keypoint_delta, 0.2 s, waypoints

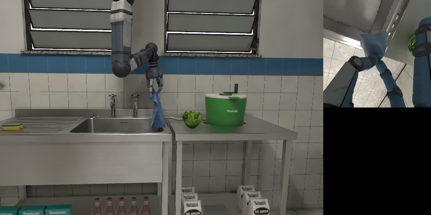R -32 90 1387, 11 98 15, 95 -6 -31, 0, tips 0 -8 148, 96 0 143, 0 7 147, -89 0 146. Base. Camera 1229, 0 13 99, 100 -1 0

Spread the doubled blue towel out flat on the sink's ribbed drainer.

R500500501t500511494i505500497m500486492r500500500 B517554529
